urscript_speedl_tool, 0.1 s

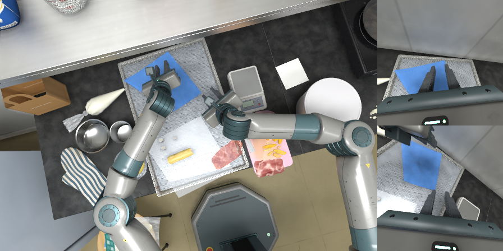R 72 847 210, -22 80 55, 75 -22 63, 30. L -112 855 324, -8 69 72, 89 -28 36, 30. Camera 965, -1 99 11, 100 1 0

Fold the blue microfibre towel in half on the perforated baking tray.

speedl(in_tool([0.010, -0.038, 0.049, 0.01, 0.10, 0.72]), a=5) # right
rq_move(196) # right
speedl(in_tool([0.041, 0.038, 0.100, -0.02, 0.18, 0.87]), a=5) # left
rq_move(195) # left
